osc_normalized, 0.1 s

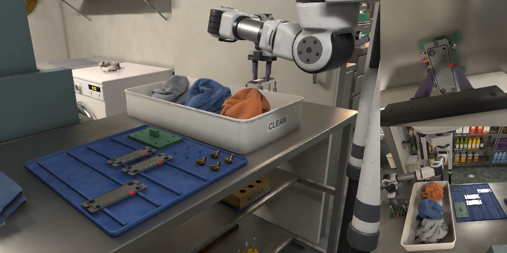R 492 -549 133, 0 1 -100, -94 34 0, 49. Base. Camera 205 821 403, 39 -86 -33, -91 -40 -3

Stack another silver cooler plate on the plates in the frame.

[0.000, -0.001, -0.023, 0.000, 0.000, 0.000, 0.31, 0.000, 0.000, 0.000]
